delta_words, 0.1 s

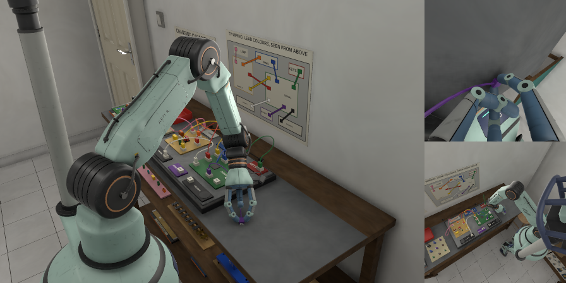R 32 745 843, 0 74 -67, 0 -67 -74, 22, tips 0 28 102, 13 5 149, -14 5 148. Base. Camera 758, -4 49 87, 100 8 0

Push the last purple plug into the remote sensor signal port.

R right 1 up 29 away 4 tipaway 2 ccw 3 close 16t500500499i488495494m510497495 B500500500
